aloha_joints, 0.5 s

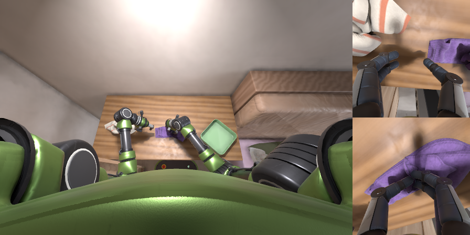R joints -35 -8 95 23 -54 143, 382 30 804, 0 0 -100, -44 -90 0, 0, tips 0 -5 138, 12 8 142, -12 8 142. L joints 12 -13 110 40 -103 85, 373 215 864, 0 0 -100, 0 -100 0, 51, tips 0 35 146, 12 -34 146, -12 -33 146. Torso joints 713. Base. Head 0 66. Camera 91 0 1696, 41 0 -91, 0 -100 0
[0.217, -0.224, 1.924, 0.698, -1.803, 1.483, 0.40, 0.000, 0.035, 0.146, 0.012, -0.034, 0.146, -0.012, -0.033, 0.146, -0.606, -0.132, 1.663, 0.397, -0.937, 2.496, 0.00, 0.000, -0.005, 0.138, 0.012, 0.008, 0.142, -0.012, 0.008, 0.142, 0.713, 0.000, 0.000, 0.000, 0.000, 1.152]

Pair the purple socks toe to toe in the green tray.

[0.217, -0.224, 1.924, 0.698, -1.803, 1.483, 0.40, 0.000, 0.035, 0.146, 0.012, -0.033, 0.146, -0.012, -0.033, 0.146, -0.602, -0.144, 1.673, 0.401, -0.937, 2.490, 0.00, 0.000, 0.005, 0.135, 0.012, -0.002, 0.139, -0.012, -0.002, 0.139, 0.714, 0.000, 0.000, 0.000, 0.001, 1.151]
